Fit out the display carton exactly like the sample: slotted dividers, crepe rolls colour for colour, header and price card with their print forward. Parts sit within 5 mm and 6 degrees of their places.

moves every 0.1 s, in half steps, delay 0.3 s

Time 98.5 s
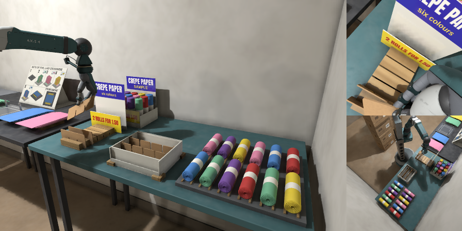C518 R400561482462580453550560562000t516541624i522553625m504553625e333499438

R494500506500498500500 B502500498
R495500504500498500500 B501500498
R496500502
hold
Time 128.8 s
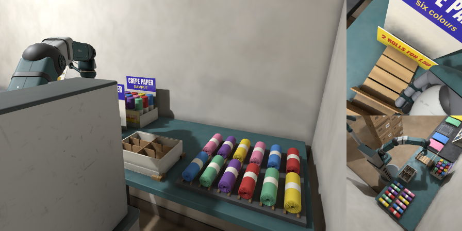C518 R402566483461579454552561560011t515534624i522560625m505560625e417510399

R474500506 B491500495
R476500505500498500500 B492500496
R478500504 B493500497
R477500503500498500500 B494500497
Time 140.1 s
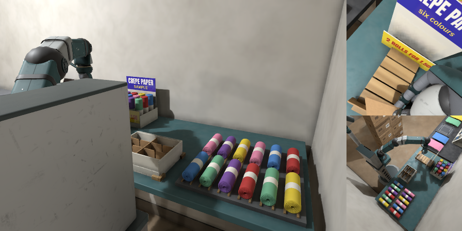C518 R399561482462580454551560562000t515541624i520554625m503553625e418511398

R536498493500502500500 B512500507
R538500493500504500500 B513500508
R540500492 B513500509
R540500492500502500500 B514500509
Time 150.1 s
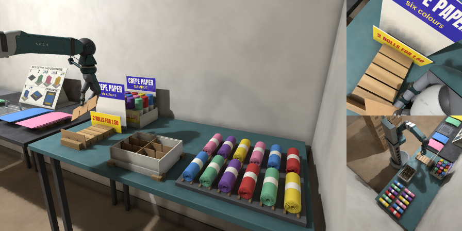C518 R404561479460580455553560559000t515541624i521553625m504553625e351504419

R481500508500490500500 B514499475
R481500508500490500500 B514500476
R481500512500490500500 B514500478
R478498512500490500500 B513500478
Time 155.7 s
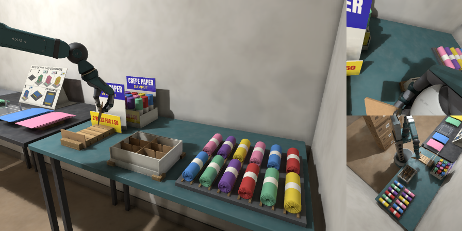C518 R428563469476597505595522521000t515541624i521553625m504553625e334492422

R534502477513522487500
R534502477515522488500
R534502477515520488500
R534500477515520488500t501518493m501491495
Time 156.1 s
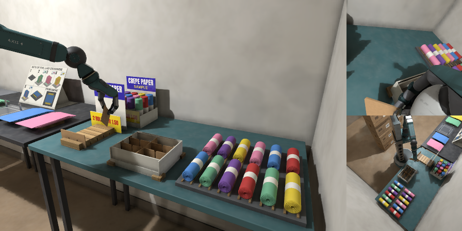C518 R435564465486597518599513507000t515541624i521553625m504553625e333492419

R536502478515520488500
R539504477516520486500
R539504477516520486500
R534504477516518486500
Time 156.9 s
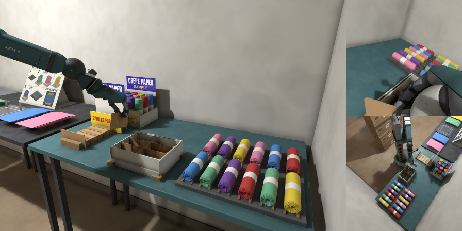C518 R451565457511591540598497479000t515541624i521553625m505553624e335492416

R537506476519518486500
R536514478519516486500
R533526479516514486500
R521532485510508492500
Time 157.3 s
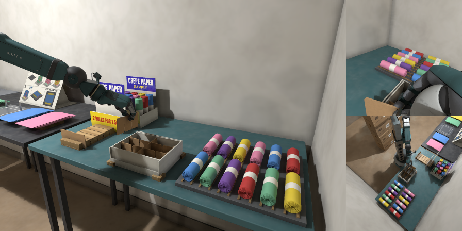C518 R460566453524584549594493466000t515541624i521553625m505553624e338494415

R509532494504504498500
R501518498
hold
hold
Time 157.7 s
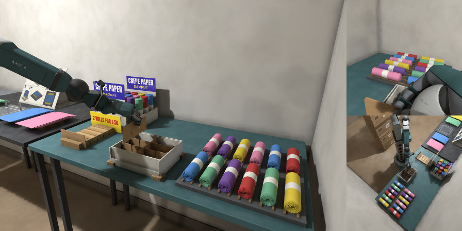C518 R465571450534577554590490457000t515541624i521553625m505553624e343496415

R500500500
R500502500
R498510499502502501500
R498518499503504502500t502518493
R498516499503502502500
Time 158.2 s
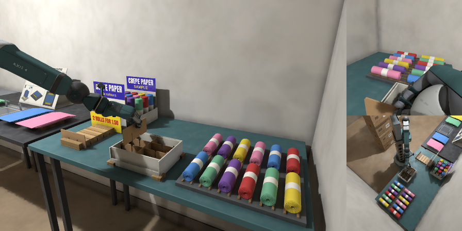C518 R466572450534577554590490457000t515541624i521553625m505553624e344497415

hold
hold
hold
hold
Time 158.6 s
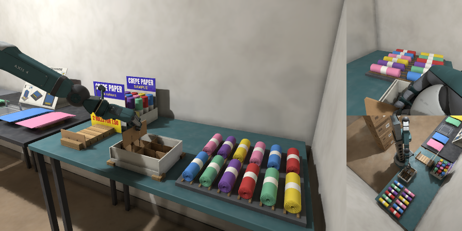C518 R465575450534576555589492456000t515541624i521553625m505553624e345498415

R498502499
R498504499
R497506501
R499510502
R500512500
R500512500
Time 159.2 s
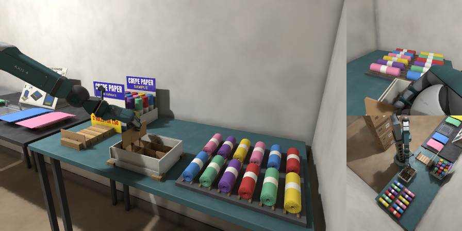C518 R465576449534576555589492456000t515541624i521553625m505553624e345498415

R498510499
R498510499
R500512500
R500514500
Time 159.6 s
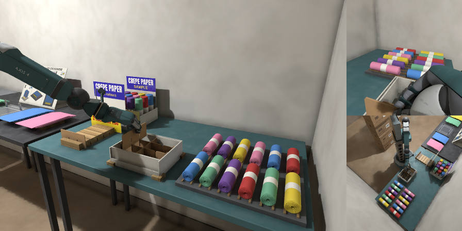C518 R465578450534576555589492456000t515541624i521553625m505553624e345498415

R500512500
R500512500
R500512500
R500512500
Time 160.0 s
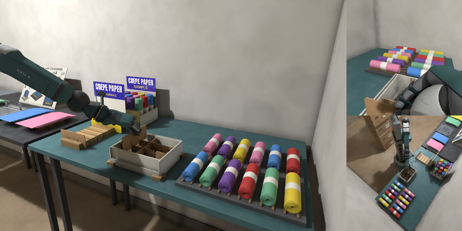C518 R465580450534576555589492456000t515541624i521553625m505553624e346499415

R498510499
R498510499
R500510500
R500512500
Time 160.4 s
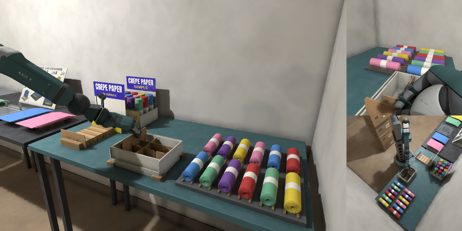C518 R465583450534576555589492456000t515541624i521553625m505553624e347500416

R500510500
R500510500
R500510500
R500512500
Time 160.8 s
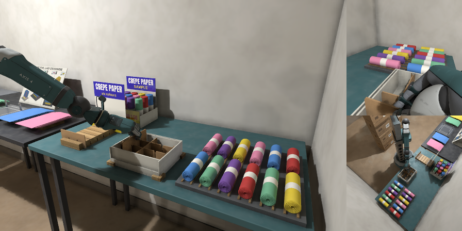C518 R465585449534576555589492456000t515541624i521553625m505553624e348500416

R500510500
R500512500
R500512500
R500512500
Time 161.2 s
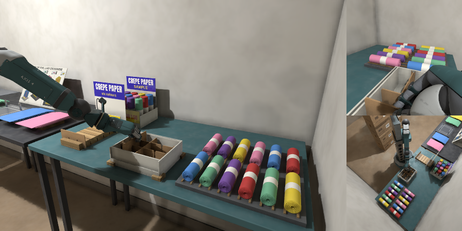C518 R465587450534576555589492456000t515541624i521553625m505553624e349501416

R500510500
R500510500
R500512500
R500510500
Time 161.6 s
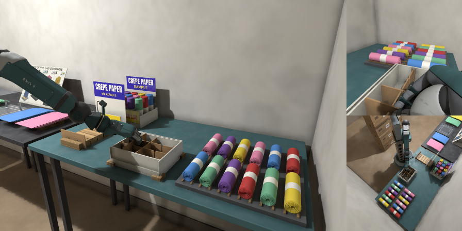C518 R465590450534576555589492456000t515541624i521553625m505553624e350502416

R500506500
hold
hold
Rt501509497i500495498m500496498
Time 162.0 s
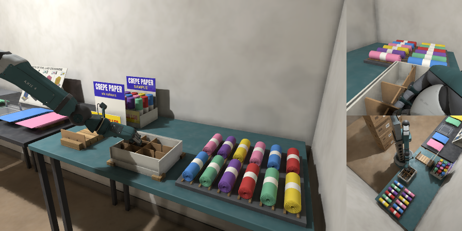C518 R465592450534576555589492456000t515541624i521553625m505553624e351503417

Rt499500500i500499500m500499500
Rt500498500i500502500m500502500
Rt500496500i500504500m500504500
R500502500t500496500i500505500m500505500
hold
Rt500497500m500503500
Ri500501500
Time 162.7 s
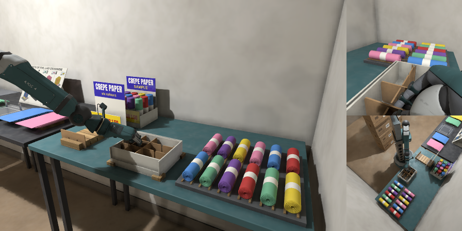C518 R465592450534576555589492456002t515538624i521555625m505555625e351503417

Ri500501500m500502500
hold
Rm499501501
hold
R500496500
R500490500
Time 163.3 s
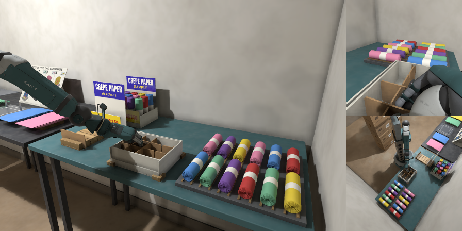C518 R465593450534576555589492456011t515534624i521560625m505560625e352503417

R500482500
R501474498
R501468498
R500466500
R500472500
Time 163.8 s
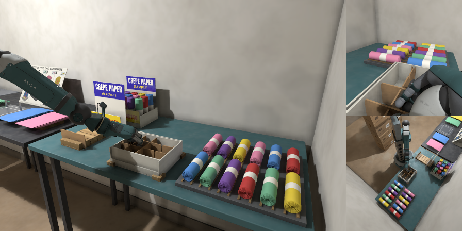C518 R465591450534576555589492456011t515534624i521560625m504560626e351503416

R502480501
R500488500
hold
hold
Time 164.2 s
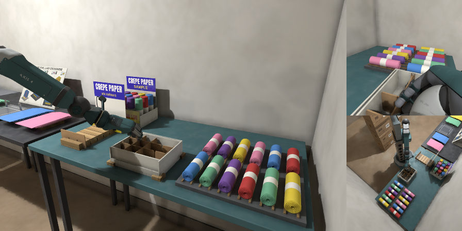C518 R465584449534576555589492456011t515534624i521560625m504560626e348500416

hold
R495490504497498505500
R486476507491494511500
R478462512486488515500
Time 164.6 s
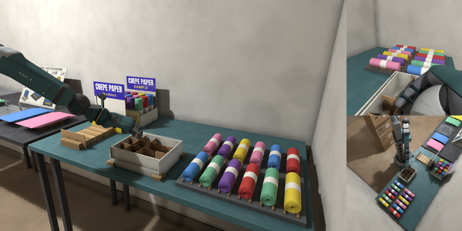C518 R465583449534576555589492456011t515534624i521560625m504560626e347500416

R473454516482486517500
R466458519480482520500
R464464519480480520500
R461472520481480519500
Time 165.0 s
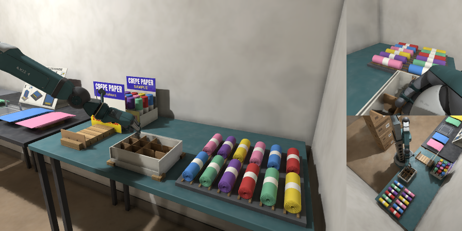C518 R462579451527581551591495460011t515534624i521560625m504560626e345498416

R460478522482478517500
R457482522480478516500
R457488522481476514500
R456492524483476515500
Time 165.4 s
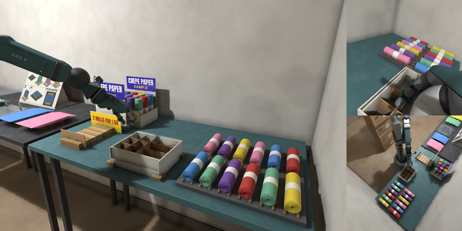C518 R454571454509591542596503473011t515534624i521560625m504560626e340495416

R455494526483474515500
R457494527484474514500
R457496527484474514500
R456498524484474514500
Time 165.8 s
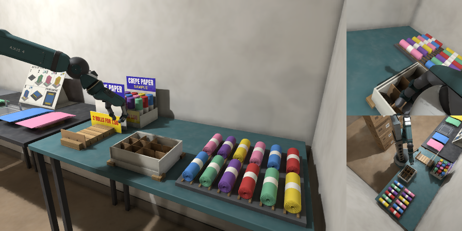C518 R444569458493595529599511488011t515534624i521560625m504560626e337494417

R456498524484472514500
R456496524485472512500
R458496525487472513500
R458496525487474513500
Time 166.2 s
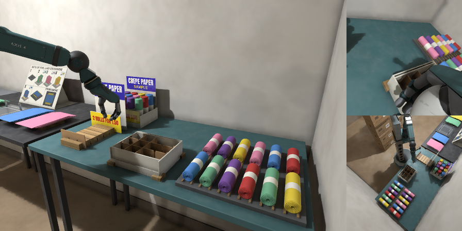C518 R435568462480597515598520506011t515534624i521560625m504560626e336493419

R456498524487474513500
R456496524487472513500
R456496524487472513500
R458498525488472511500
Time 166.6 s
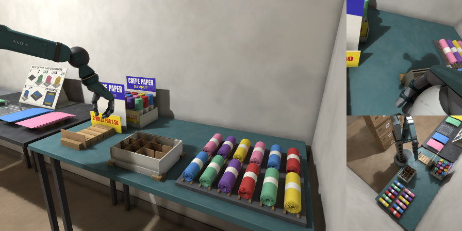C518 R425567466470595500593529522011t515534624i521560625m504560626e335493422

R458498525490472512500
R458500525490470512500
R458502525489470514500
R457500522489472514500
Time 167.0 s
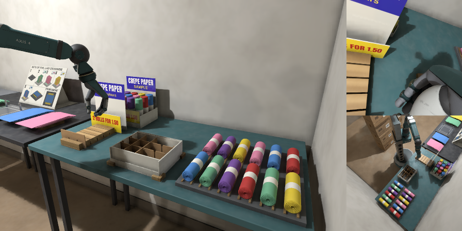C518 R416567470463592485584540538011t515534624i521560625m504560626e334493424

R457498522490472512500
R458498520491472511500
R463498521491472511500
R471498515493478510500
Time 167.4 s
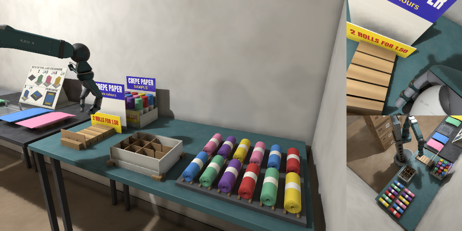C518 R407567475460586469570550550011t515534624i521560625m504560626e334494428

R479498510495486508500
R488500504497492505500
hold
R500500500500500500500
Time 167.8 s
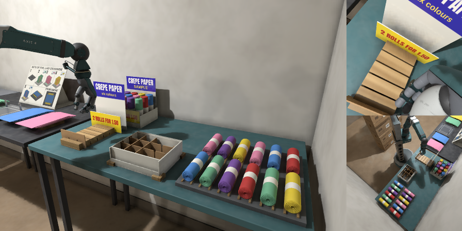C518 R399566478461581457555558559011t515534624i521560625m504560626e334495431

hold
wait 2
B499500501
R502500501 B498500502
R502500501 B498500504
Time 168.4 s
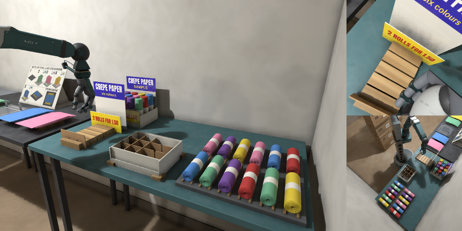C518 R398566478461580454552560560011t515534624i521560625m504560626e334496432

R501500503500502500500 B497500505
B497500506
B496500507
R502500501500502500500 B495500508
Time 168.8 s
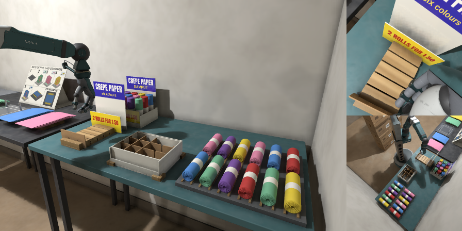C518 R398566479461580454552560561011t515534624i521560625m504560626e334496431

B495500509
R504500501500504500500 B494500510
R504500501500504500500 B494500511
R506500499500504500500 B493500512
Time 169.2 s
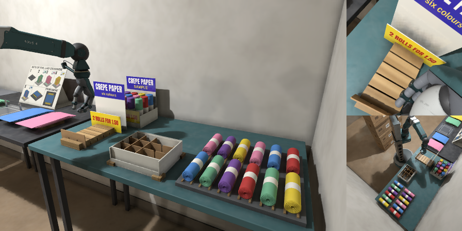C518 R397566479461580454551560561011t515534624i521560625m504560626e335496431

R504500498500504500500 B492500513
R506500499500504500500 B492500514
R507500498500506500500 B492500515
R507500500500506500500 B491500516
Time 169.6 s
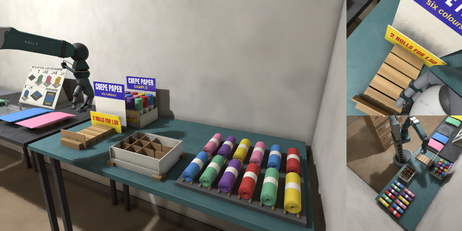C518 R396566480461580454551560561011t515534624i521560625m504560626e335496430

R507500498500506500500 B490500516
R509500495500506500500 B489500517
R510500498500506500500 B489500518
R510498498500506500500 B489500519
